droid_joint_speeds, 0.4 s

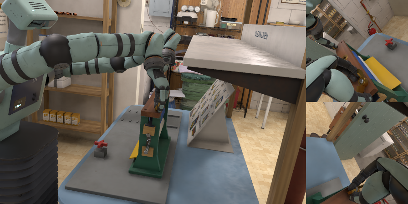R joints 130 31 -100 52 134 -128 149, 662 -118 246, 1 -1 -100, 44 -90 1, 5, tips 4 26 104, 16 33 100, 5 55 107. L joints 101 42 -37 53 146 -124 -9, 624 131 245, 0 0 -100, 2 100 0, 37, tips 13 -14 105, 17 -64 105, 3 -63 105. Torso joints 155. Base. Camera 745 -882 504, -13 94 -30, 98 16 8

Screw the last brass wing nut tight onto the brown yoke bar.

[-0.01, 0.00, 0.00, -0.01, -0.01, 0.01, -0.02, 0.47, 0.016, -0.029, 0.002, 0.001, 0.101, 0.008, -0.003, 0.024, -0.005, 0.01, -0.02, 0.00, -0.03, -0.01, 0.00, -0.01, 0.55, 0.000, 0.000, 0.000, 0.003, 0.002, 0.002, 0.000, 0.000, 0.000, 0.000, 0.000, 0.000, 0.000]
